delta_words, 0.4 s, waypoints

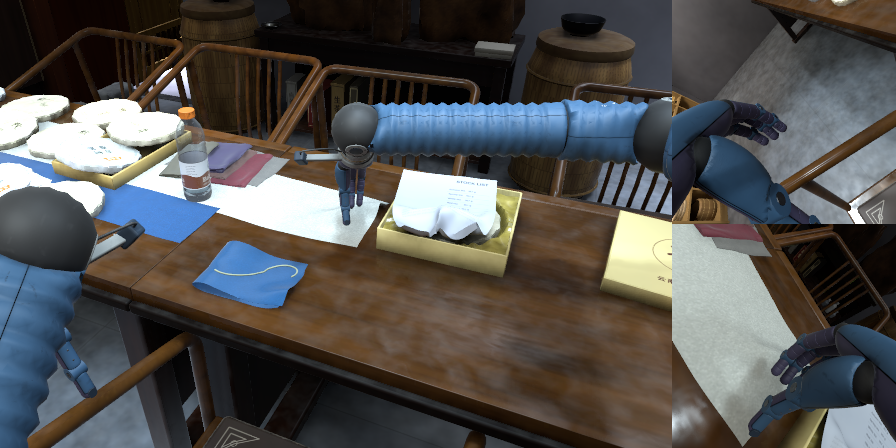R 24 590 942, 0 100 -4, 3 4 100, 49, tips 15 9 144, 23 74 142, 6 73 142, -11 74 138. L -326 471 419, 0 100 0, 92 0 -39, 116, tips 15 27 139, 23 -111 142, 6 -111 142, -11 -111 137. Camera 652, 0 55 83, 100 0 0

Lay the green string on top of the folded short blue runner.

R left 12 up 93 tipaway 1 ccw 8 open 10t500495499i500504501m500505500r500505500 L right 0 tipaway 0
